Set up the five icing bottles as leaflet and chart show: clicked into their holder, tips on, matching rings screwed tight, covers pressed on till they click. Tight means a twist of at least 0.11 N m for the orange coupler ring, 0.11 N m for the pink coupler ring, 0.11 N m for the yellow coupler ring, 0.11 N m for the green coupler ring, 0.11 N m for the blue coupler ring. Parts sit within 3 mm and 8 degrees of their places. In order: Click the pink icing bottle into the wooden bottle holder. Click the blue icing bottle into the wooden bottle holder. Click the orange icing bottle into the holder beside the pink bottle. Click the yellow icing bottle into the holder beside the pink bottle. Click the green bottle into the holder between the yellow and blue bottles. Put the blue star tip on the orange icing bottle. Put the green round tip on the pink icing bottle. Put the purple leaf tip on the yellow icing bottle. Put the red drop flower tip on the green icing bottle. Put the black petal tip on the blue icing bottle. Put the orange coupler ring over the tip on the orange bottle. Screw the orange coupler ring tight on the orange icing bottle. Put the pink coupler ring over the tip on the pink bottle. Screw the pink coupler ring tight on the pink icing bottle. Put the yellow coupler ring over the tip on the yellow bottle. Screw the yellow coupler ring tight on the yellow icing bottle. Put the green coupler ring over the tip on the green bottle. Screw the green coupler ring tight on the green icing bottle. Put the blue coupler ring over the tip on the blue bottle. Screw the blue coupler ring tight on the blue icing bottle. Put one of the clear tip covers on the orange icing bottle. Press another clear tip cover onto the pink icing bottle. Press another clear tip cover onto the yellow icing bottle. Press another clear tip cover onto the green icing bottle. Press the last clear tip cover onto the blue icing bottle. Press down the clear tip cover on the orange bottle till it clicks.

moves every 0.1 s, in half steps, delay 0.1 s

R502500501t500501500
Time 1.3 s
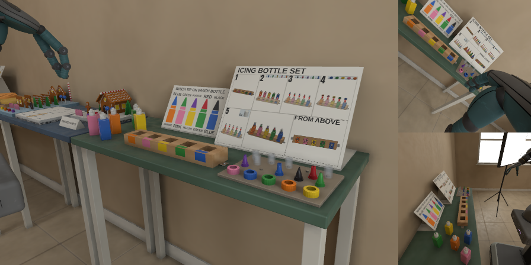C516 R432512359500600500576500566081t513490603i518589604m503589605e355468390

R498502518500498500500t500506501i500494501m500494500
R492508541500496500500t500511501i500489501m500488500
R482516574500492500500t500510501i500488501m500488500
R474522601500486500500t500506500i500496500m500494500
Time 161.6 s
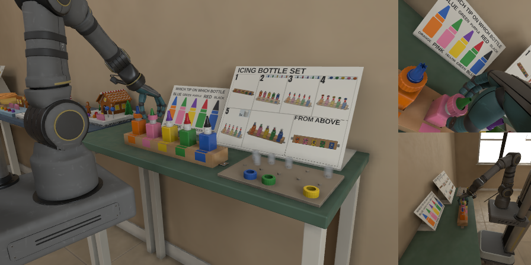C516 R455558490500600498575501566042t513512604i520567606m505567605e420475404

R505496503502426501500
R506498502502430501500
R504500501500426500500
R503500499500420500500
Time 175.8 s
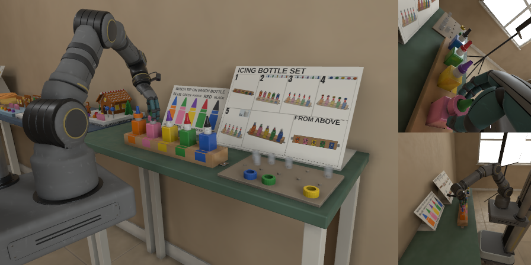C516 R455559491500600500545500410040t513512604i520566606m505564605e434490438

hold
R501498498m501500500
R501498498500488500500
R501498498500468500500
R501496498500434500500
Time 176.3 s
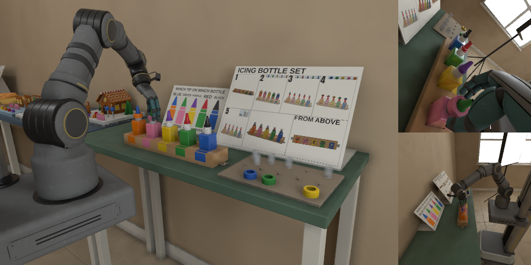C516 R455559491501600500547500412043t513512604i520567605m506566605e433490438

R501496498500402500500
R500494500500378500500
R501496498500368500500
R498496499500366500500
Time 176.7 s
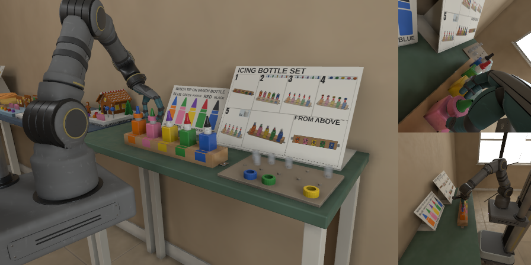C516 R455559491500600500582500443043t513512604i520567605m506566605e430484430

R499498497500364500500
R499498497500364500500
R501500498499364502500
R501500498500376500500
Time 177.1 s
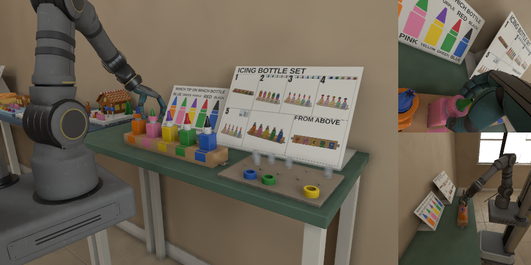C516 R455559491500600500595500530043t513512604i520567605m506566605e424476413

R503498499502396501500
R503498499502416501500
R504496501502426501500
R503498502502430501500
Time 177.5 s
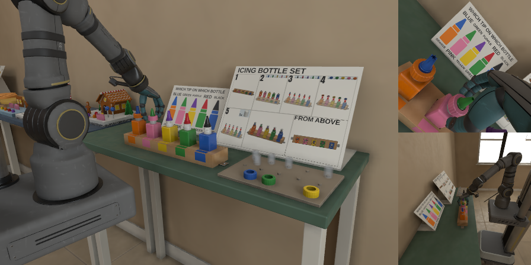C516 R455559490500600499564501576043t513512604i520567605m506566605e420474403

R504498501502430501500
R504498501500432500500
R502498501500430500500
R502500501500416500500
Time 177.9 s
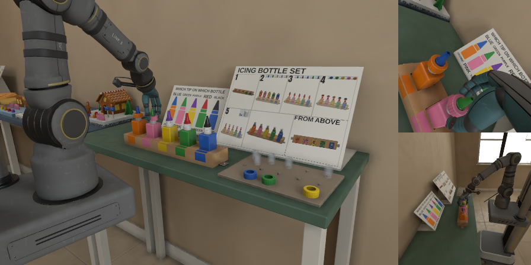C516 R455559490500600499524501597043t513512604i520567605m506566605e422474402

R501500503502396501500
R501498503502378501500
R501496503503368502500
R502498501502364501500
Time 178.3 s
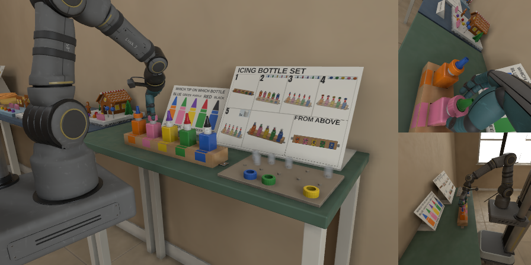C516 R455559491501600499464501593043t513512604i520567605m506566605e427476409

R503500499501362503500t500501500m500499500
R501502498499362502500t500505500i500495500m500495500
R502502497499364502500
R501502498499378502500t500505500m500495500
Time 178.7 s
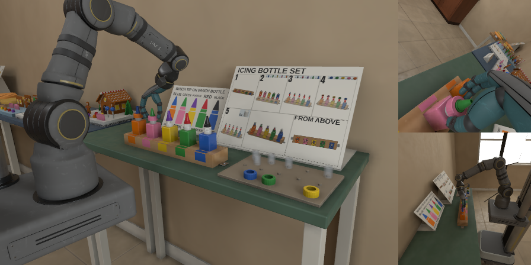C516 R455558491500600500407500538038t513514604i520565605m506564605e437482423

R503502499500400500500t500504500i500496500m500495500
R501502498500434500500t500504500i500496500m500495500
R501504498500466500500t500499500i500496500m500495500
R501504498i500496500m499500500
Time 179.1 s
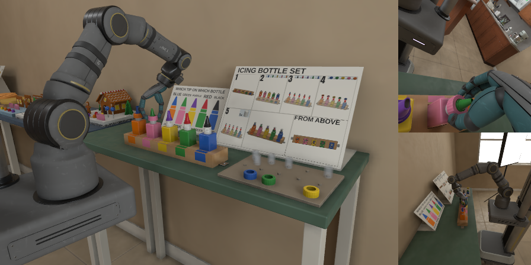C516 R455559491500600501401500486030t513518604i520560605m506559606e442489433

R501506498t499500500i500501500m500499499
R503504499498516499500t500507499i500498500m500496499
R503504499498542499500t501513498i499495499m500493498
R501500498500576500500
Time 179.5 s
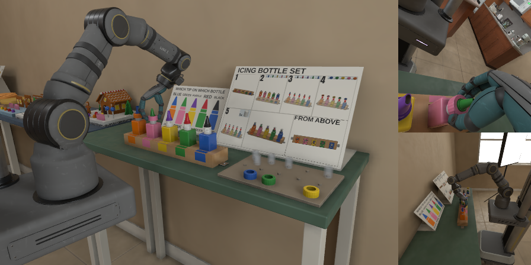C516 R455560491500600500401500485028t513518604i520559605m506557605e443490434

R502500497500604500500t501512498
R502500497500622500500t501513497i500495498m500493497
R501500498500630500500t502515496i500494498m500492497
R501500498500632500500
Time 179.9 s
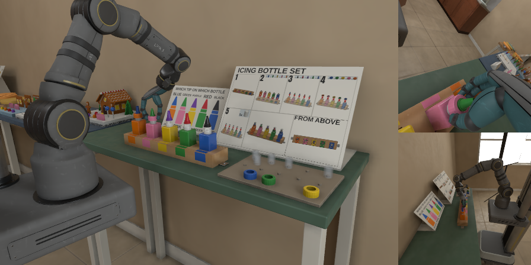C516 R455560491500600500406500534027t512519604i520558605m505557605e439484426

R501500498502632501500i499494499
R502500497502632501500
R501500496500630500500
R501500496500616500500
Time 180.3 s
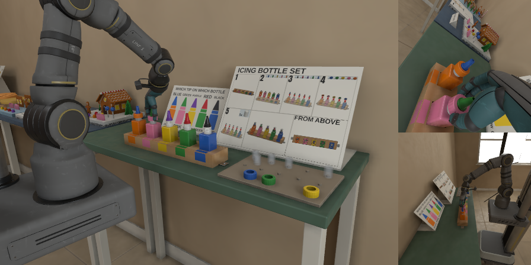C516 R455560491500600499466500594026t512519604i520558605m506557605e430477412

R499500497501596498500
R500500500501578498500
R500500500501568498500
R500500500500564500500
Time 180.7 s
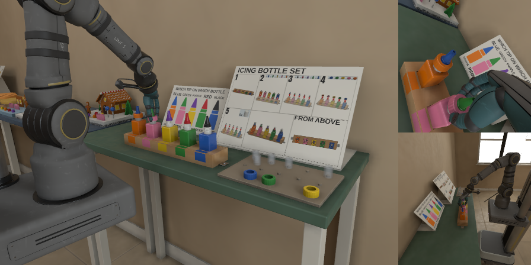C516 R455560491500600499522501598026t512519604i520558605m506557605e423475403

R498500499500564500500
R500500500500566500500
R500500500501566498500
R502500501501576498500
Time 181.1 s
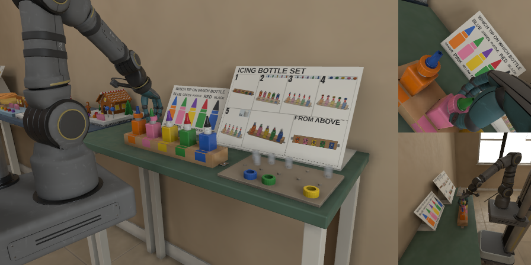C516 R455560490499600499557501582026t512519604i520558605m506557605e421474403

R502500501501596498500
R502500501500618500500t503514497m499491497
R502500501501630498500
R502500501499632497500
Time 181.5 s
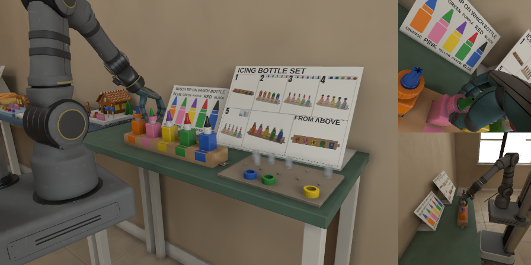C516 R455560491499600500592501538026t513519604i520558605m506557605e422475408

R502502501498632499500
R502502501498624499500
R500502500498610499500
R501502498498592499500
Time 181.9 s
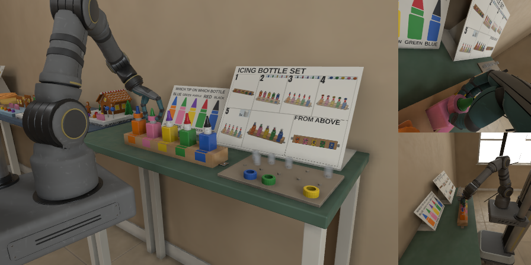C516 R455560491500600501593500464026t512519604i520558605m505557605e429480424

R501502498498584499500
R501502498500580500500
R501500498500580500500t507515496
R503500499500568500500
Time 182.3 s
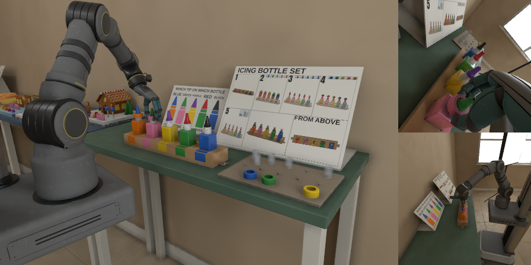C516 R455560491500600500565500424025t508519604i520557605m505556605e432486434

R503500499499544502500t510515497
Rt510516497i498491498m500493498
R504500501
hold
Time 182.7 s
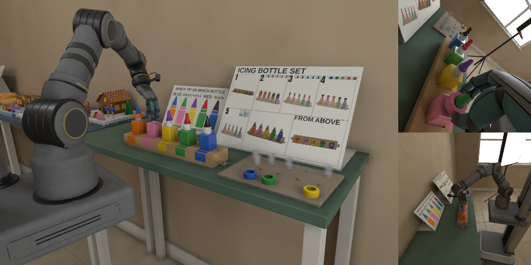C516 R455560491500600500545500411022t509521604i521558605m505554604e434490438

hold
R504502501500522500500
R504502501500538500500t511514496i498490497
R504502501500538500500
hold
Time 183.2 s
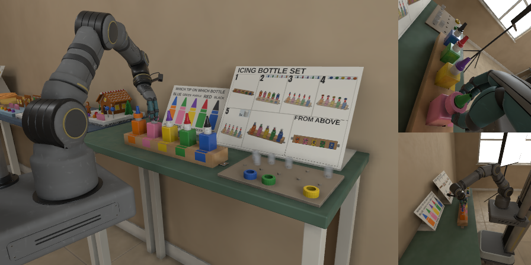C516 R455560491500600500533500406022t510521604i520559605m505553604e434491439

hold
hold
R509500501500512500500
R509500501500522500500
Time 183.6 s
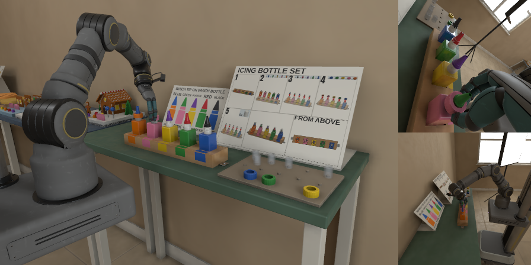C516 R454560491500600500528500404021t510522604i520558605m505552604e435492440

hold
hold
R507500500499506497500
hold
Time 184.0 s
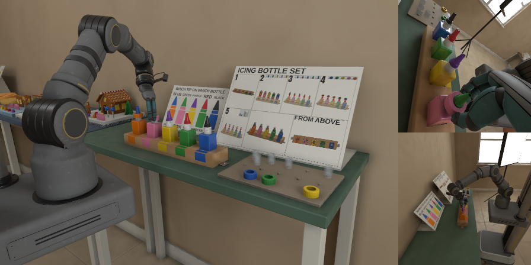C516 R454560491499600500519500402021t510522604i520558605m505552604e435493441

hold
R510500499500500500500
hold
hold
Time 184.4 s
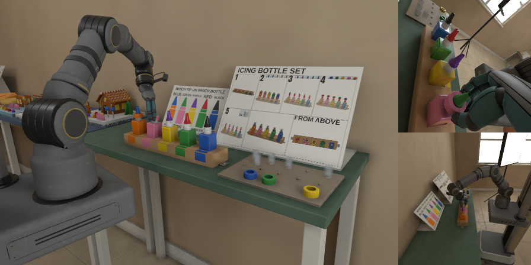C516 R454560491500600500518500402021t510522604i520558605m505552604e435493441

R503500499
hold
Rt511514496i498490497m499497499
hold
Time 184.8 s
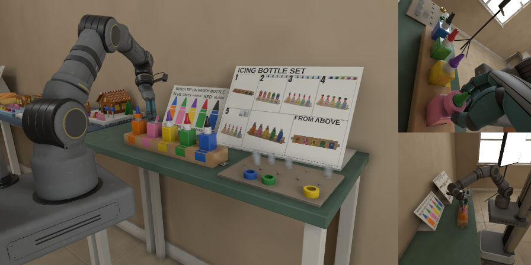C516 R454560491500600500518500402019t511522604i519558605m505550603e435493441

Rm500499500
R503500499500500500500
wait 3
Rt507510498i499491498
R510500499t502503499i500497499
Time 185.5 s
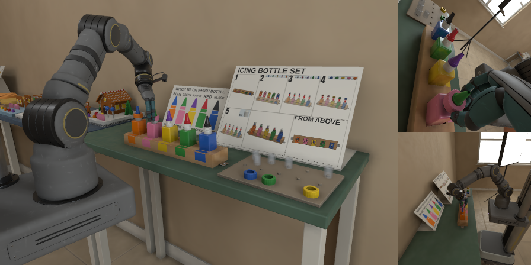C516 R454560491500600500519500402019t512523603i519559605m505550604e435493441

R513502499500502500500t500499500i500501500m500501500
Rt500499500i500501500m500502500
Rt502498500i500502500m500503500
Rt502498500i500502500m500504500
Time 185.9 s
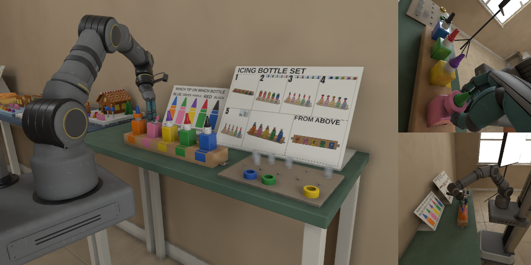C516 R454560491500600500518500402022t510520604i519560605m505551603e435493441

R507500500t502495500i500506500m500509501
Rt502492501i500507501m501516502
Rt502492500i500505500m501516501
Rt501495501i501501500m500508501
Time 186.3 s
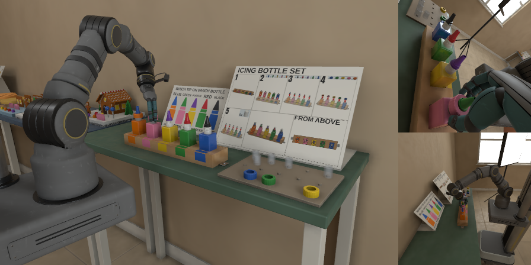C516 R455560491500600500518500402038t512514604i519566605m505563605e436493441

Rt500499500m500501500
hold
hold
hold
R501498498
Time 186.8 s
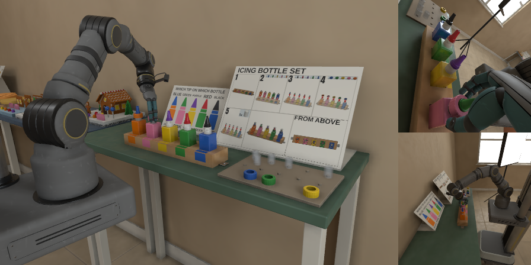C516 R455560491500600500518500402043t513511604i520566605m505567605e436493442

hold
hold
R501494498500478500500
R503490499500454500500
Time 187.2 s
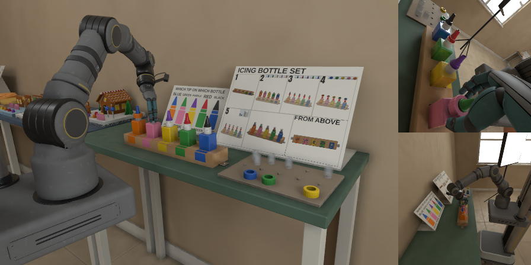C516 R455560491500600500518500402043t513511604i520566605m505567605e435493441

R501488498500418500500
R501492498500396500500
R501496498500396500500
R500498500500416500500
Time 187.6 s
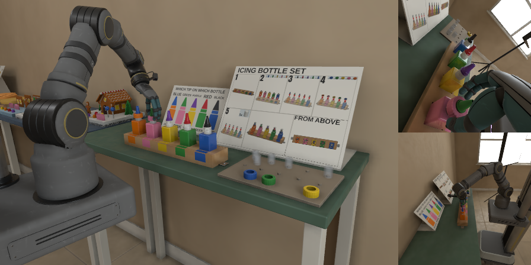C516 R455559491500600500561500421043t513511604i520566605m505567605e432489437

R501500498500448500500
hold
R503498499
hold
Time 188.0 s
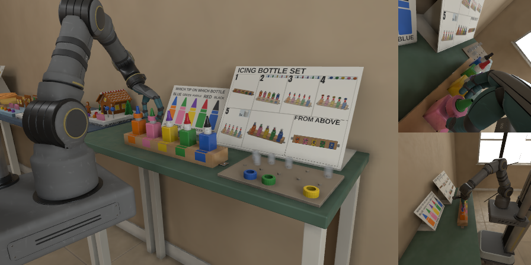C516 R455559491500600500582500443043t513511604i520566605m505567605e430484430

hold
R501500498500480500500
R501500498500454500500
R501500498500418500500
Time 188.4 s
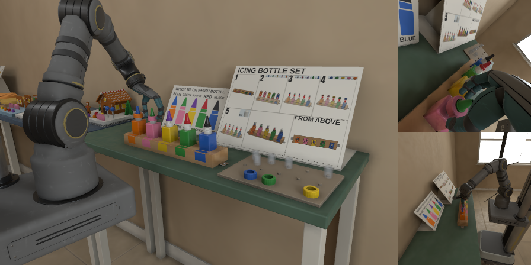C516 R455559491500600500585500448043t513511604i520566605m505567605e430483430

R501498498500396500500
R501498498500396500500
R501498498500416500500
R501498498500448500500
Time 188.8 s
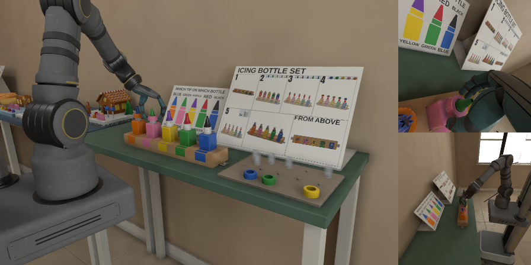C516 R455559491500600500600500502043t513511604i520566605m505567605e426478419

hold
hold
hold
hold
R503500499502480501500
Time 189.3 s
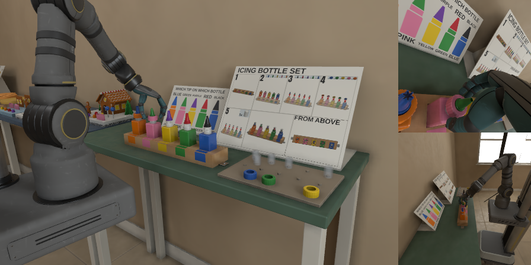C516 R455559491501600500598500518043t513511604i520566605m505567605e424476413

R503500499502454501500
R503500499499418502500
R501500498499396502500
R501500498500396500500
